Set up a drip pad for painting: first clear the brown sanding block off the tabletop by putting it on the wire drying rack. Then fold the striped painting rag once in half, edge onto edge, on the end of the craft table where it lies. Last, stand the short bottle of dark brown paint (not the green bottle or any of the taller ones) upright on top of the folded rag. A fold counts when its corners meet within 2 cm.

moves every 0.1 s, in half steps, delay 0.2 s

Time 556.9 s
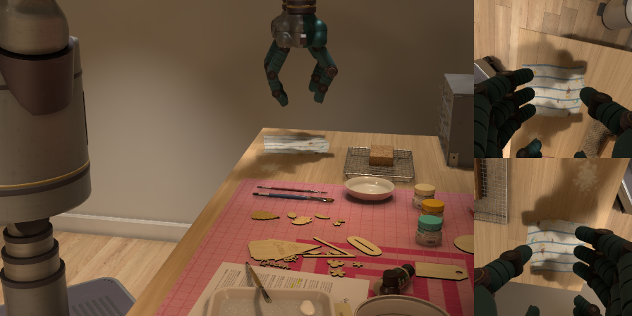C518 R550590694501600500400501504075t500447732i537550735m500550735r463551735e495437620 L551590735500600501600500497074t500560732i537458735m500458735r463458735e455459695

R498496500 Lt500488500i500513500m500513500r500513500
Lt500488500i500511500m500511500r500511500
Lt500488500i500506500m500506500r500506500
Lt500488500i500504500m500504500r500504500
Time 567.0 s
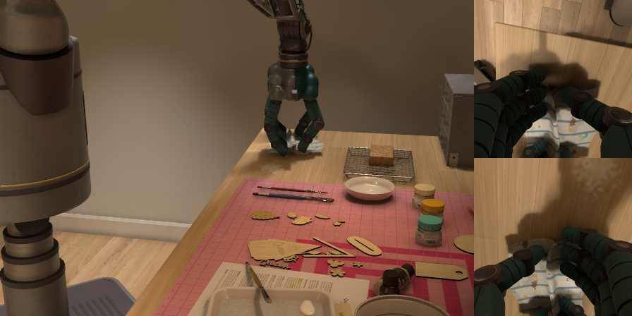C518 R546628692500600500400500505027t500470732i537526735m500525735r463525735e502459628 L549627735501600500600499495023t500528731i537477734m500476734r463478735e459482698

R496500498t500505500i500494500m500495500r500495500 Lt500497501i500505500m500504501r500505500
Rt500505500i500494500m500495500r500495500 Lt500496501m500504500r500505500
R498502500t500505500m500495500r500495500 L494506500t500495500i500505500m500505500r500505500
Rt500504500i500494500m500495500r500495500 Lt500495500i500505500m500505500r500505500
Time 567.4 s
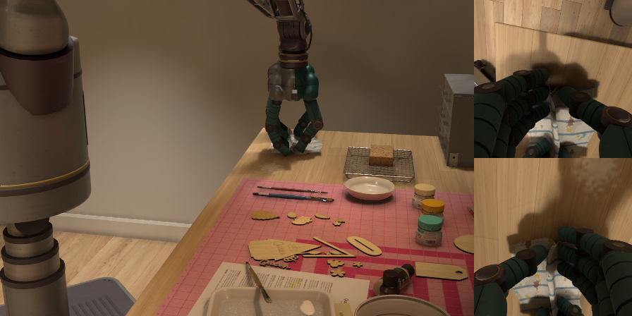C518 R546628692500600500400500505016t500476732i537519735m500519734r463519734e502459628 L549627735501600500600499495015t500525732i537483734m500481735r463484735e459482698

Rt500504500i500494499m500495500r500495500 L492504500t500495500i500505500m500505500r500505500
Rt500504500i500494499m500495500r500495500 Lt500496500i500505500m500505500r500505500
Rt500504500i500494500m500495500r500495500 Lt500496500i500505500m500505500r500505500
Rt500504500m500495500r500495500 Lt500496500i500505500m500505500r500505500
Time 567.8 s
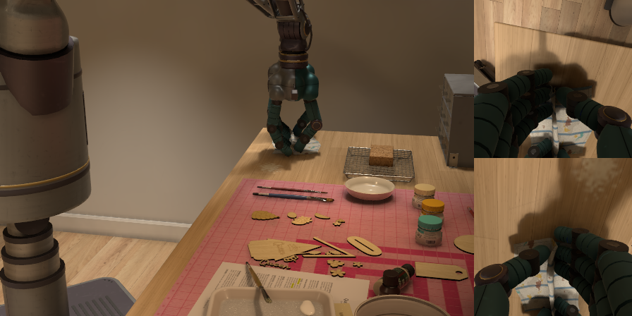C518 R546628692500600500400500505005t500481731i537512735m500514734r463513734e502459628 L549627735501600500600499495004t500519732i537488734m500486735r463489735e459482698

Rt500504500i500496500m500495500r500495500 Lt500496500i500505500m500505500
Rt500499500i500496500m500499500r500495500 Lt500499500i500501500m500501500r500501500
Rt500506498i500497499m500496499r500498499 Lt500493498i500503499m500505498r500504499
Rt500514494i500493497m500492496r500495497 Lt500486494i500506497m500509496r500507497
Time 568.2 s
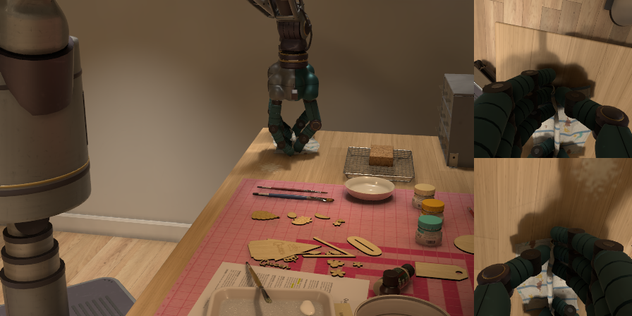C518 R546628692500600500400500505000t500483732i537507735m500511735r463507735e502459628 L549627735500600500600500495001t500518732i537494735m500489736r463494735e459482698

Rt500521491i500491496m500488495r500492496 Lt500479491i500509496m500513495r500510495
L494504502r500508496
Lt500481491
Rt500518492
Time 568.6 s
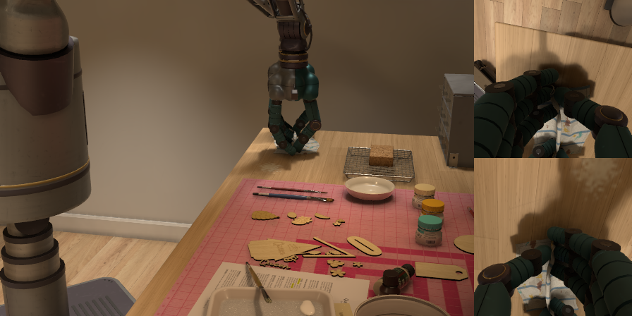C518 R546628692500600500400500505000t500485731i537499732m500512735r463502732e502459628 L549627735500600500600500495000t500516732i537500732m500488735r463501732e459482698

hold
R496500498
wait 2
R500484498 L498488502
R506466496 L502470500
R510452497 L508452500
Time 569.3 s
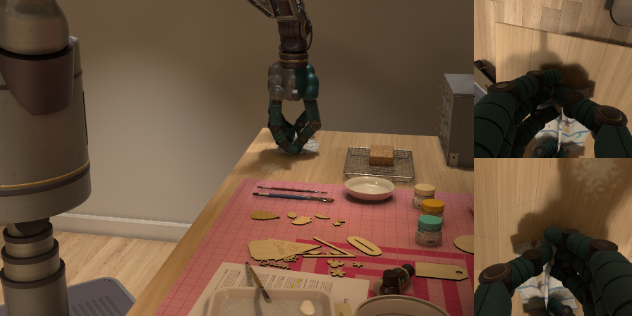C518 R546627692500600500400500505000t500486731i537497731m500513735r463500732e502459628 L549626735500600500600500495000t500514731i537502731m500487736r463502731e459482698

R510448499 L510446501
R510446499 L510446503
R510448499 L510448503
R512450499 L512448503
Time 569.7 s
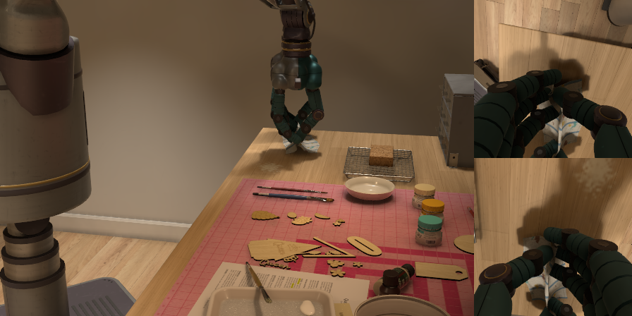C518 R549617692500600500400500505000t500486731i537497731m500513735r463500732e501453624 L551617735500600500600500495000t500514731i537502731m500486736r463502731e459478697

R512450499 L510446503
R510454499 L508452502
R508460498 L506460502
R502478498 L504476502
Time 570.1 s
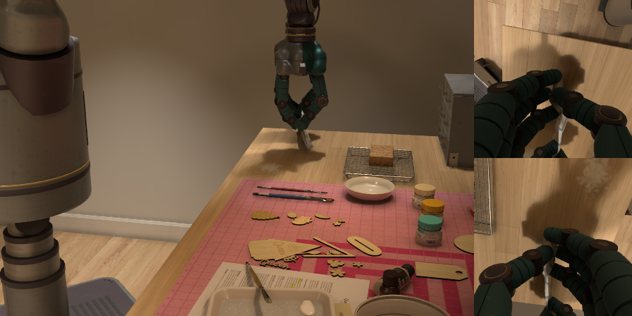C518 R552607692500600500400500505000t500486731i537497731m500513735r463500732e500448622 L554607735500600500600500495000t500514731i537502731m500486736r463502731e458474697

hold
hold
hold
hold
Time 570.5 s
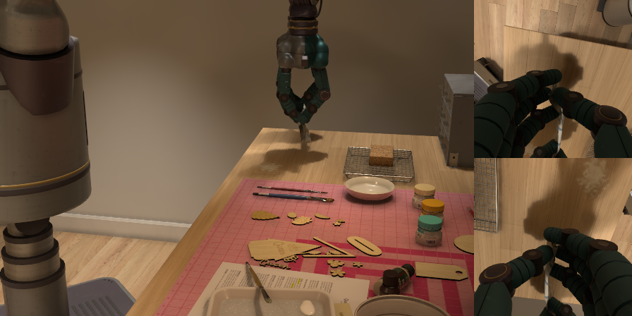C518 R552605692500600500400500505000t500486731i537497731m500513735r463500732e500447621 L555604735500600500600500495000t500514731i537502731m500486736r463502731e458474697

hold
hold
R498496500
hold
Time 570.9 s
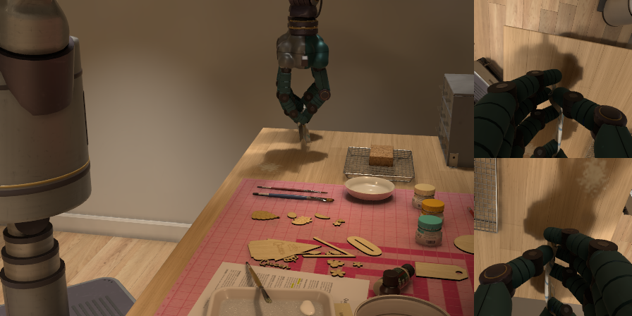C518 R552605692500600500400500505000t500486731i537497731m500513735r463500732e500447621 L555604735500600499600500495000t500514731i537502731m500486736r463502731e458474697

hold
hold
hold
hold
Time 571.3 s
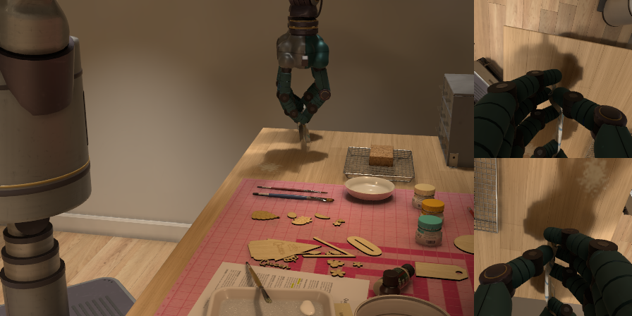C518 R553605692500600500400500505000t500486731i537497731m500513735r463500732e500447621 L555604735500600499600500495000t500514731i537502731m500486736r463502731e458474697

hold
hold
hold
hold
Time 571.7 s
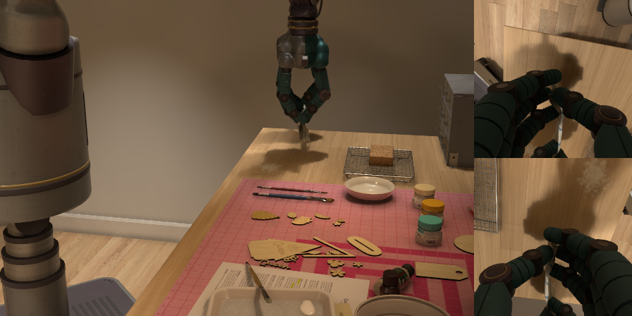C518 R553605692500600500400500505000t500486731i537497731m500513735r463500732e500447621 L555604735500600499600500495000t500514731i537502731m500486736r463502731e458474697

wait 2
R488504499500500492500 L490504503500500492500
R480514499499500484500 L480512503499500482500
R472520500498500474500 L468516504498500474500
R468522502498500470500 L464518504498500470500
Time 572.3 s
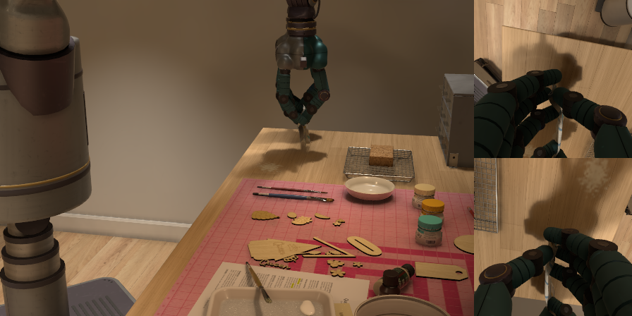C518 R551607692505600500400505505000t500486731i537497731m500513735r463500732e498445623 L554607735505600499600495495000t500513731i537503731m500486736r463502731e457467697

R462526504498500470500 L462522504500498470500
R462528502498500470500e430480606 L462524504500498472500
R462526502498500472500e423490614 L464522504498500474500
R464524502496500474500e413502621 L464522504497500476500
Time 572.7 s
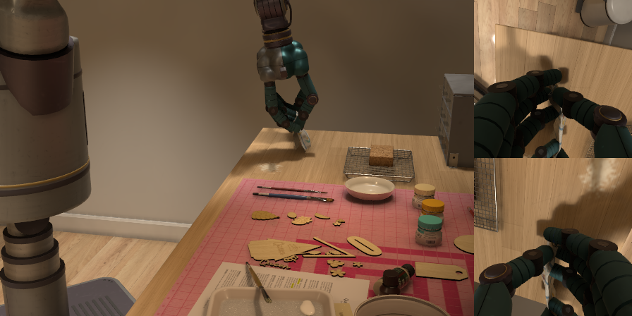C518 R546613692526597500403526505000t500486731i537497731m500513735r463500732e485437640 L548612735527596499596473495000t500513731i537503731m500486736r463502731e449451704

R466520502495500476500e405514625 L466520504497500478500
R468518500497500478500e405524615 L470516502497500482500
R472514500497500480500 L474512500497500484500
R470514498495502482500e421536586 L474514500497500484500
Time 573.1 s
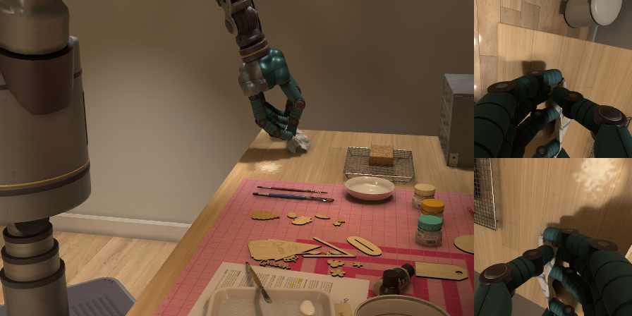C518 R540618693541591499409541505000t500487731i537497731m500513735r463500732e466437664 L542617736542591499591458495000t500513731i537503731m500486736r463502731e441448721

R464518498495502482500e453534555 L468518502495500482500
R460520498497500480500e478534537 L464518502495502480500
R460520500499500480500 L464514502497502480500
R466516500499500484500 L470510502497500484500
